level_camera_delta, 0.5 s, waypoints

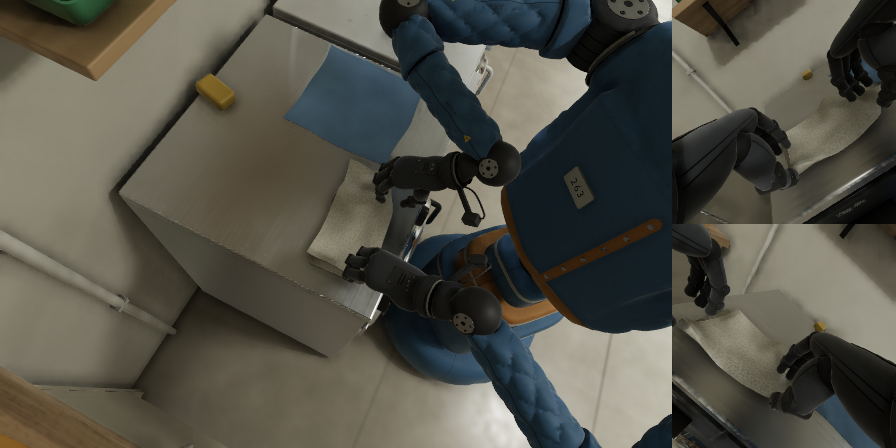R 184 712 365, -10 99 4, -94 -10 31, 28, tips 17 24 123, 26 69 124, 6 69 124, -15 70 121. L 130 709 212, -20 96 21, 85 27 -45, 31, tips 17 -23 124, 26 -71 125, 6 -71 124, -15 -71 121. Camera 1618, 9 92 39, 100 -9 0

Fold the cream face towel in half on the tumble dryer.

R500533501500500500499t500500500i500499500m500499500r500499500 L502534504t500498500i500501500m500501500r500502500
